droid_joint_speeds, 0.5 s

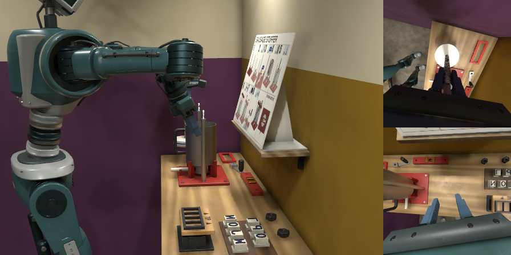R joints 94 52 -103 129 -119 80 91, 426 -187 1041, 41 -6 -91, -15 -99 0, 40. L joints 92 30 -92 58 -88 90 -85, 604 242 1069, 0 0 -100, 92 -39 0, 18. Torso joints 496. Base. Camera -197 -1382 1326, 45 87 -20, 89 -46 -1

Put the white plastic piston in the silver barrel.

[0.00, 0.00, 0.00, 0.00, 0.00, 0.00, 0.00, 0.64, 0.15, 0.07, 0.05, 0.20, 0.06, 0.18, 0.09, 0.93, 0.000, 0.000, 0.000, 0.000]
